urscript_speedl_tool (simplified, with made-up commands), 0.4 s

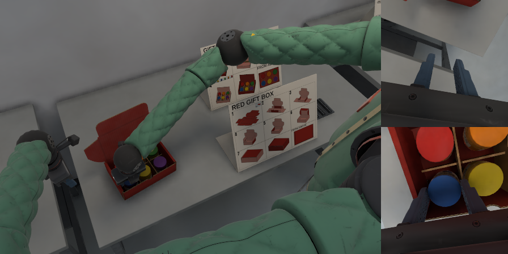R -194 1009 517, -12 98 16, 82 1 57, 52. L -354 859 439, 11 99 8, 57 0 -82, 32. Base. Camera 1076, 3 80 61, 100 -4 0

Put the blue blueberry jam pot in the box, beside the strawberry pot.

right: speedl(in_tool([-0.005, 0.004, 0.011, 0.00, 0.00, 0.00]), a=5)
right: rq_move(156)
left: speedl(in_tool([0.000, 0.000, 0.000, 0.00, 0.00, 0.00]), a=5)
left: rq_move(180)
set_base([0.000, 0.000, 0.000])
